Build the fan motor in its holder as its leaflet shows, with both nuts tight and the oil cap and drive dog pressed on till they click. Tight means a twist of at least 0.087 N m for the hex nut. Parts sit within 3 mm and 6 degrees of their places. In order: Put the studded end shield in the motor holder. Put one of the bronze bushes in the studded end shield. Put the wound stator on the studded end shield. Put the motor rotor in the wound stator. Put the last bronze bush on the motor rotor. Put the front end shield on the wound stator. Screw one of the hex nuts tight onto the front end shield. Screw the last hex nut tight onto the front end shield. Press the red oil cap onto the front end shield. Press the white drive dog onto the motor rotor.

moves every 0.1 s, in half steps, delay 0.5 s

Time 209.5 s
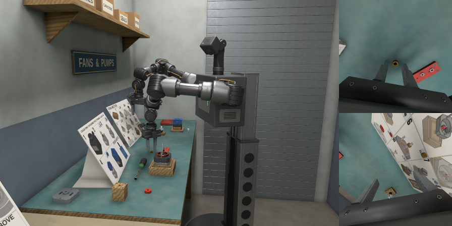C511 R446594713499600500412499547094e485507757 L472634640500600500585500552035e484532590

hold
hold
L500500500500500500465
hold
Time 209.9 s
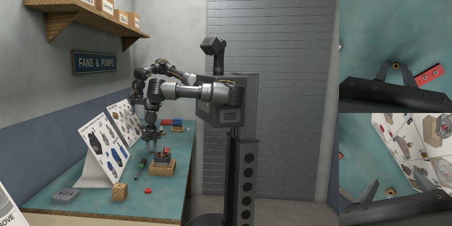C511 R446594713500600500412499547094e486508757 L472636640500600500585500552035e484535589

hold
hold
hold
hold
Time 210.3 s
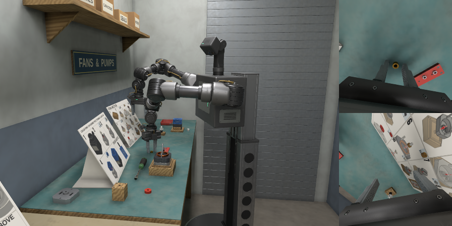C511 R446593713499600500412499547094e486508756 L472636640500600500585500552027e484535589

L500492500
L500480500
L500460500
L500440500
L500436500
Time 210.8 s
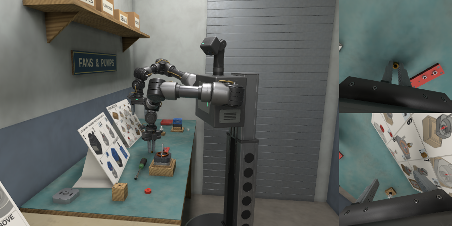C511 R446593713499600500412499547094e486508756 L472636640500600500585500552015e484535589

L502450499
L502470499
L500486500
hold
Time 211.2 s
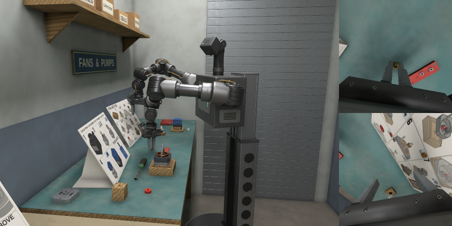C511 R446594713499600500412499547094e486508756 L472627640500600500585500552015e484530587

hold
hold
L505492485
L509480470
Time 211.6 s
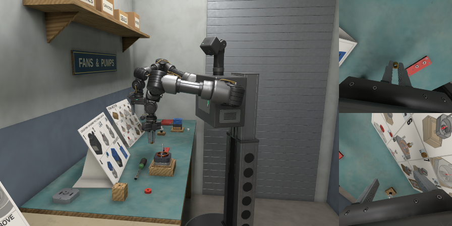C511 R446593713499600500412499547094e486508756 L472621640500600500585500552015e485525586

L514462445e499462443
L519448423e504450421
L524436405e509444401
L527430394e518444393
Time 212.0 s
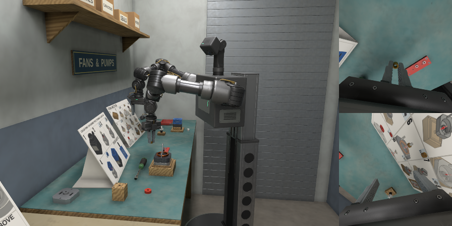C511 R446594713499600500412499547094e486508756 L473621639500600500585500552015e484524585

L528424389499498498500e528438386
L530428389e537442388
L531440387e543452386
L531454382e549466385
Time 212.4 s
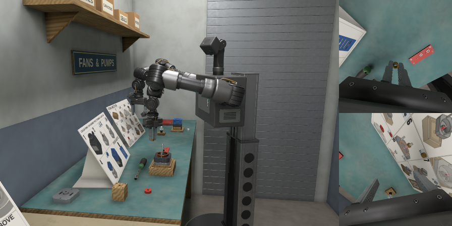C511 R446594713500600500412500547094e486508757 L476611625499600500585501552015e485515570

L530472378e555480383
L531488379e558492388
L527502394
L522510416
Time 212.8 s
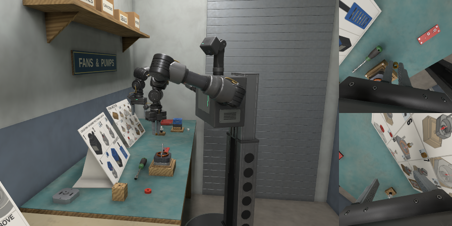C511 R446593713499600500412499547094e486507756 L482596602499600500585501553015e493504546

L515518447
L509522473
L501520490
L499514498
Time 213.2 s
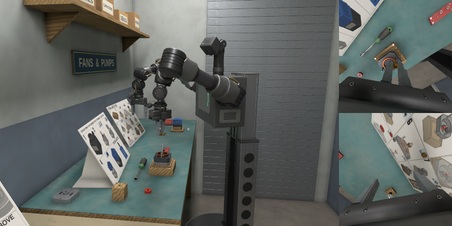C511 R446593713500600500412499547094e486508757 L489593578500600500585500553015e505502523

hold
hold
hold
hold
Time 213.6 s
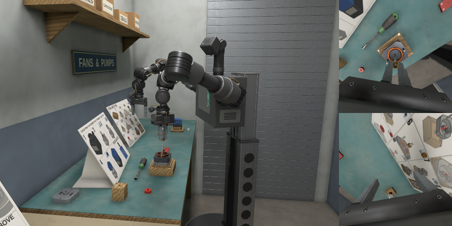C511 R446593713499600500412499547094e486508757 L491597570500600500585500553015e508505516

hold
L500506500
L498512501
L500510500
L500506500
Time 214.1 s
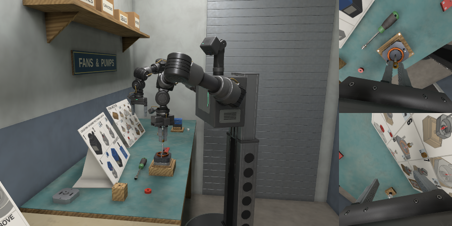C511 R446593713499600500412499547094e486508756 L491598570500600500585500553015e507506516

hold
L503502501
L501502502
hold
L498502501
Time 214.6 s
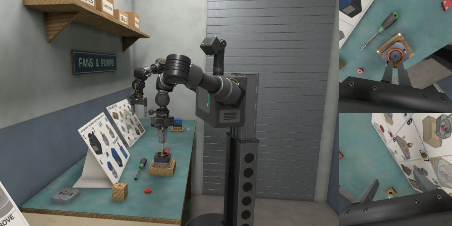C511 R446593713499600500412499547094e486508756 L491599570500600500585500553015e507507516

L497502499
L499504498
L502506499
hold
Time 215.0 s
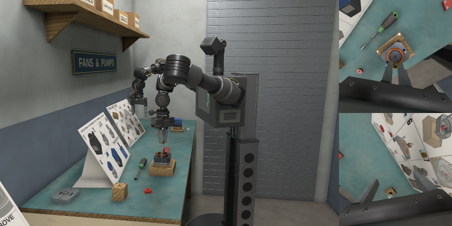C511 R446593713499600500412499547094e486508756 L491600571500600500585500553015e506508517

hold
L500500500
hold
hold
